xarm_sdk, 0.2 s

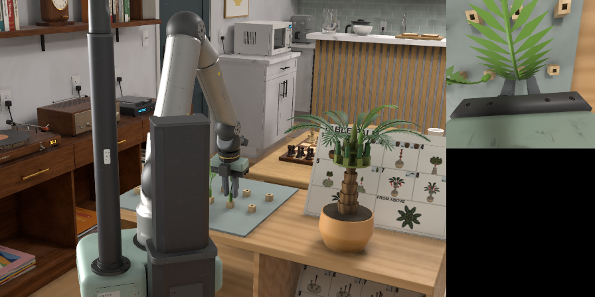R 327 -269 57, 10 -9 -99, -71 -71 -1, 20. Base. Camera -1233 258 686, 91 -29 -28, -30 -95 2
arm.set_servo_cartesian([327.3, -269.5, 57.2, -179.7, -7.9, -45.1])
arm.set_gripper_position(158)
base.move(0.0, 0.0, 0.0)

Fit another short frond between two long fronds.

arm.set_servo_cartesian([327.2, -269.6, 57.3, -179.7, -7.9, -45.1])
arm.set_gripper_position(0)
base.move(0.1, 0.1, 0.0)
